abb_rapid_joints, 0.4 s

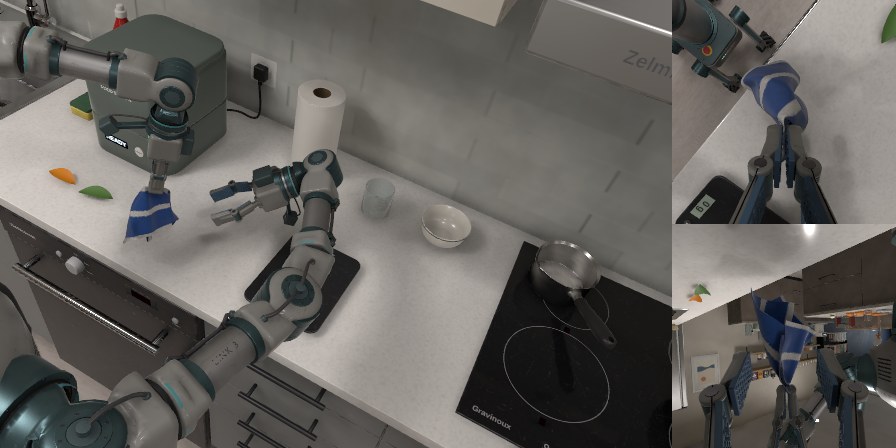R joints 83 15 -70 41 138 -105 -92, 547 -38 141, -57 72 -40, -78 -62 1, 55. L joints 129 10 -117 81 130 -92 6, 478 49 204, -13 17 -98, 78 62 0, 2. Torso joints 351. Base. Camera -93 -518 931, 66 24 -71, 46 -88 14
T_ROB_R: MoveAbsJ [82.8,15.2,-70.5,41.3,137.6,-105.1,-92.2], vmax, fine, tool0;
T_ROB_R: g_MoveTo 55.3;
T_ROB_L: MoveAbsJ [128.8,10.3,-117.4,81.0,130.0,-91.8,6.4], vmax, fine, tool0;
T_ROB_L: g_MoveTo 1.9;
Set_torso [350.6];
Set_base [0.0,0.0,0.0];

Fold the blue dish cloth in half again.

T_ROB_R: MoveAbsJ [84.1,13.3,-69.5,35.4,138.3,-108.8,-93.1], vmax, fine, tool0;
T_ROB_L: MoveAbsJ [131.9,19.3,-114.6,91.3,126.8,-81.7,9.4], vmax, fine, tool0;
T_ROB_L: g_MoveTo 0.0;
Set_base [0.0,0.1,0.0];
